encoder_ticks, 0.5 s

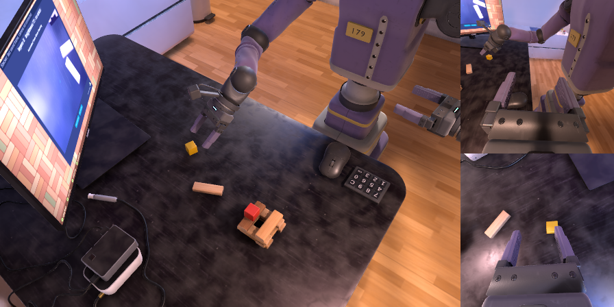R joints 33 35 -32 101 6 -74 -126, 479 -229 817, 70 -25 -67, -34 -94 0, 54. L joints 19 93 -38 116 -5 70 -116, 241 159 968, -12 -99 -7, -99 12 -1, 68. Torso joints 297. Camera 861 208 1459, -46 -42 -78, -62 78 -5
2419,2451,1688,3198,2115,1208,614,54,2260,3106,1613,3370,1997,2846,732,68,297

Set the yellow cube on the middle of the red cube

2377,2492,1712,3187,2124,1255,630,54,2260,3106,1613,3370,1996,2846,734,68,297
